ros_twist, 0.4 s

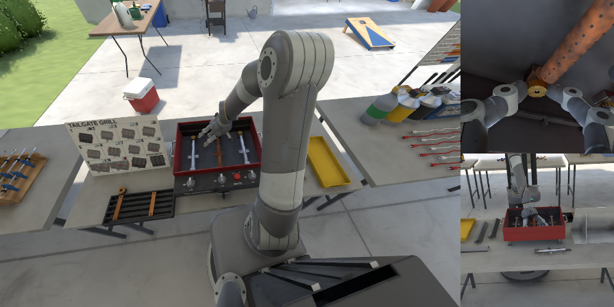R 621 53 94, 39 17 -91, -30 95 4, 21, tips 0 -24 175, 30 95 176, 0 21 178, -30 99 175. Base. Head -15 55. Camera 10 138 774, 55 -15 -82, -26 -97 0

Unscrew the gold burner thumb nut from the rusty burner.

twist: {linear: {x: -0.002, y: 0.000, z: 0.002}, angular: {x: 0.00, y: 0.00, z: 0.07}}
gripper: {position: 0.005}
thumb: {thumb_x: 0.000, thumb_y: 0.020, thumb_z: -0.008}
index: {index_x: 0.000, index_y: 0.000, index_z: 0.000}
middle: {middle_x: 0.000, middle_y: -0.033, middle_z: -0.017}
ring: {ring_x: 0.000, ring_y: -0.003, ring_z: 0.001}
cmd_vel: {linear: {x: 0.000, y: 0.000}, angular: {z: 0.000}}
head: {pan: 0.00, tilt: 0.00}
